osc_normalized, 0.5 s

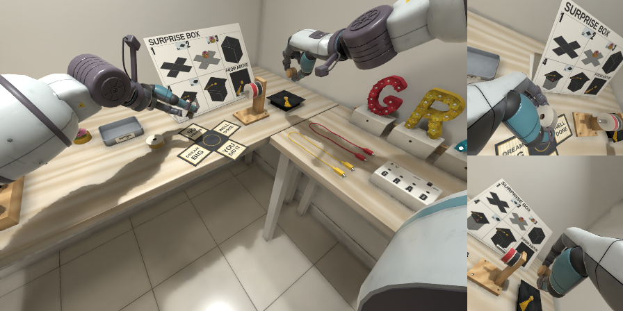R 618 -589 202, 46 -30 -84, 86 -8 50, 9, tips 22 38 153, 24 79 154, 9 56 78. L 760 -282 120, -27 -80 -53, -90 2 44, 38, tips 21 -27 153, 31 -85 155, 5 -86 155. Camera 242 -52 434, 57 -46 -69, -63 -78 0

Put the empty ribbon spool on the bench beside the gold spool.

[0.000, 0.000, 0.000, 0.000, 0.000, 0.000, 1.00, 0.000, 0.000, 0.000, 0.000, 0.000, 0.000, 0.000, 0.000, 0.000, 0.040, 0.324, -0.024, 0.389, -0.259, -0.229, 0.61, 0.000, 0.000, 0.000, 0.000, 0.000, 0.000, 0.000, 0.000, 0.000]
